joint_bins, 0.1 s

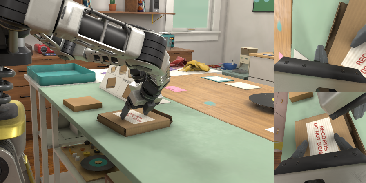R joints 70 3 -104 61 -61 41 115, 435 141 46, -15 64 -75, 97 22 0, 90. L joints 47 38 -64 91 33 -74 -26, 543 222 56, 46 12 -88, -85 -22 -47, 0. Torso joints 467. Base. Camera 37 -927 402, 35 91 -23, 94 -35 2

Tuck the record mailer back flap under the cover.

128 128 128 128 128 128 128 208 129 126 128 124 128 129 126 1 128 128 128 128
